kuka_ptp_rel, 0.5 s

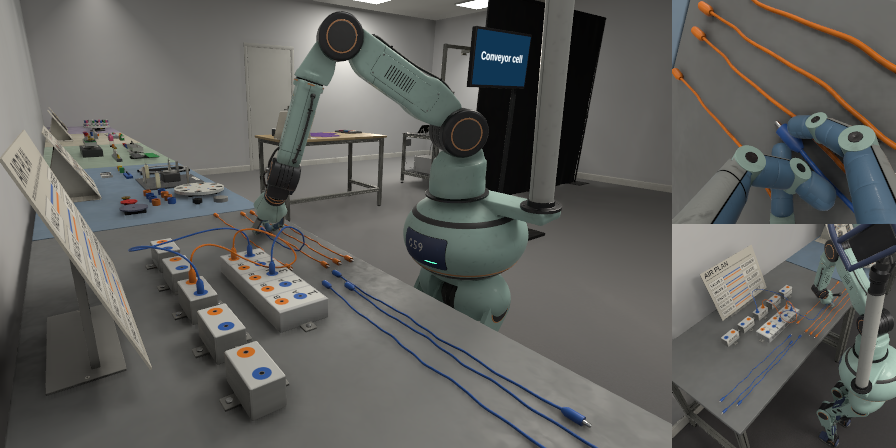R joints 27 44 113 -94 34 -26, 367 -374 16, -2 -66 -75, 2 75 -66, 23, tips 0 29 102, 15 4 145, -14 6 146. Torso joints 286. Base. Camera 827 714 390, -53 -79 -30, -83 55 1

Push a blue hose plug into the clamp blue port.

PTP_REL {A1 -0.13, A2 -1.42, A3 0.06, A4 2.09, A5 0.00, A6 -2.39}
GRIP(35.3)
SET_middle({middle_x -2.6, middle_y 11.3, middle_z 0.7})
